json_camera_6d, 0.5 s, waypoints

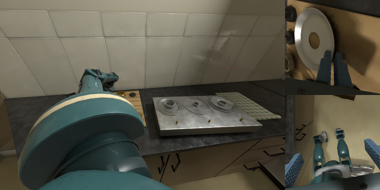R 377 11 12, 0 83 56, 50 49 -72, 110. L -358 4 805, -65 67 35, 75 49 45, 7. Base. Head 60 34. Camera 495, 0 -83 -56
{"right": {"position": [0.377, 0.011, 0.012], "rotation": [0.868, -0.280, 0.409, 0.496, 0.490, -0.717], "gripper": 0.110}, "left": {"position": [-0.358, 0.004, 0.805], "rotation": [-0.128, -0.558, 0.820, 0.748, 0.489, 0.449], "gripper": 0.007}, "base": [0.000, 0.000, 0.000], "head": [1.051, 0.599]}

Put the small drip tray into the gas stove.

{"right": {"position": [0.377, 0.011, 0.012], "rotation": [0.868, -0.280, 0.409, 0.496, 0.490, -0.717], "gripper": 0.110}, "left": {"position": [-0.365, 0.010, 0.807], "rotation": [-0.127, -0.558, 0.820, 0.748, 0.489, 0.448], "gripper": 0.008}, "base": [0.000, 0.000, 0.000], "head": [1.050, 0.599]}
